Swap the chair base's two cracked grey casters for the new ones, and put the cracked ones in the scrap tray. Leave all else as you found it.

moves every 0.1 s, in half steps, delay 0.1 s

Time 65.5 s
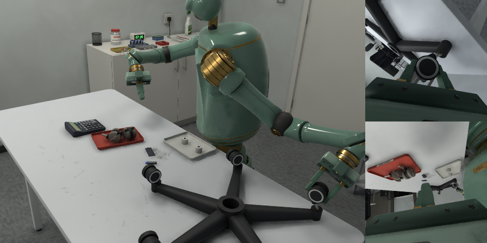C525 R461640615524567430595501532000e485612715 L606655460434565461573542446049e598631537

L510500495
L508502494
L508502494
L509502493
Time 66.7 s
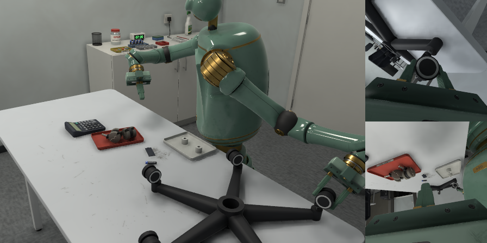C525 R461640615524567430595501532000e485612715 L610657456434565461573542446049e599628532

L500510500
L499510502
L499512502
L497516501
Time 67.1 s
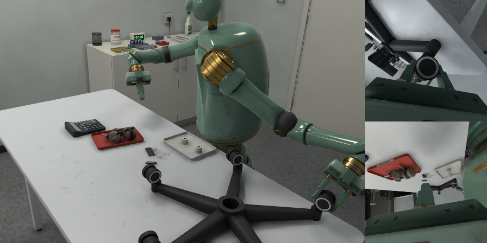C525 R461640615524567430595501532000e485612715 L610659456435565461573542446049e599628532

L497520501
L497524503
L497528503
L501502498500500500500
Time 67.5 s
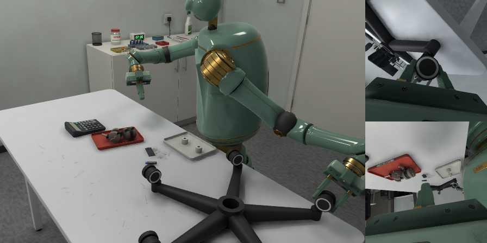C525 R461640615524567429595501532000e485612715 L611660456435564460573541446049e599628531

hold
hold
hold
hold
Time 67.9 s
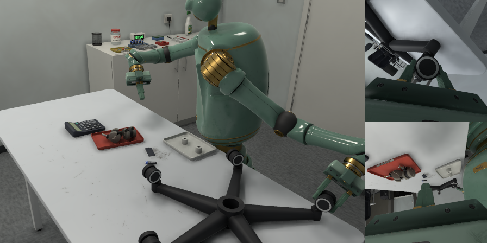C525 R461640615524567430595501532000e485613715 L611660456435564460573541446049e599628531

hold
L500496500
L501492498
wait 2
L500490500
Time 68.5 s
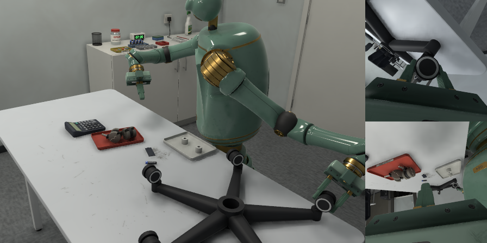C525 R461640615524567430595501532000e485612715 L611660456435564460573542446049e599628532

hold
hold
L502494501
hold
hold
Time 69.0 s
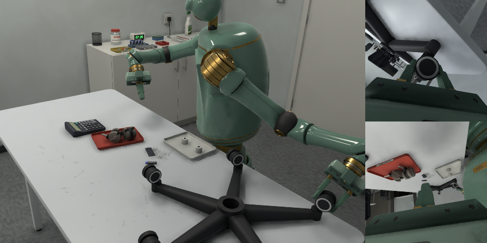C525 R461640615524567430595501532000e485612715 L611659456435565461573541446049e599628532

L500496500500500500518
L500498500
L501500503
hold
hold
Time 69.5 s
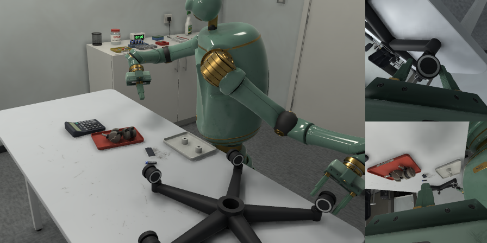C525 R461640615524567430595501532000e485612715 L610659456435564460573541446067e599628531

hold
L500500500
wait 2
R500500500500500500540 L516478510
R500500500500500500540 L529456519
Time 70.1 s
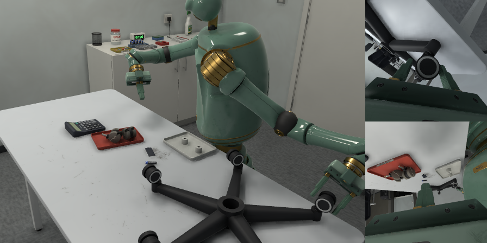C525 R461640615524567430595501532000e485612715 L611659456435565461573541446067e599628531

R502498501500500500540 L538442524
R502498501500500500540 L541436523
R500500500500500500537 L536438519e524456504
L528444516499500502523e516466502
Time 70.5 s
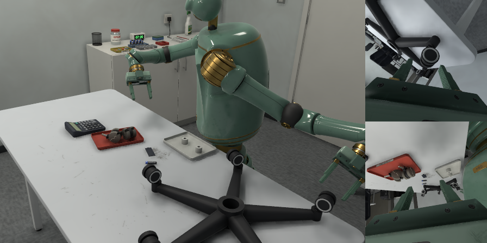C525 R461640615524567430595500532081e485612715 L618648460435565460574541446067e605619534

L523452512
L518462510
L511478506
hold
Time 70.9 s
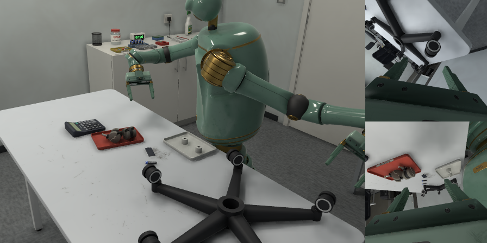C525 R461640615524567430595500532090e485612715 L623637463434564460573542446090e608612535

L500500500
hold
hold
hold
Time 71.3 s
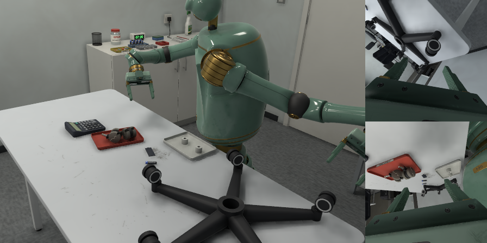C525 R461640615524567430595500532090e485612715 L624636464434564460573542446090e609611535

hold
hold
hold
hold
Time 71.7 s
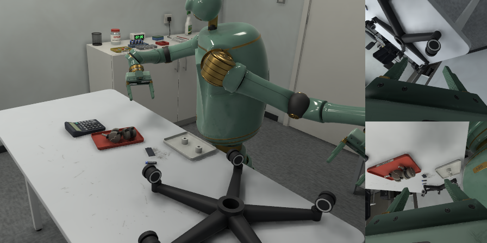C525 R461640615524567430595500532090e485612715 L624636464434564460573542446090e609611535

done
